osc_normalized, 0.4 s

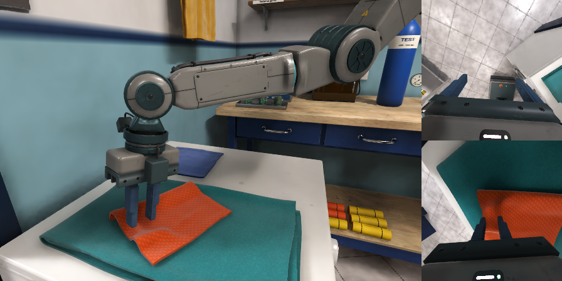R 767 -314 905, 17 6 -98, -90 -39 -18, 26. L 725 240 1109, 0 0 -100, 0 -100 0, 110. Camera 787 48 1167, -37 -86 -34, -92 40 -2

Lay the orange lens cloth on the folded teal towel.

[-0.211, -0.412, 0.138, -0.076, 0.118, 0.175, 0.47, -0.001, 0.002, 0.000, 0.000, 0.000, 0.000, -1.00]
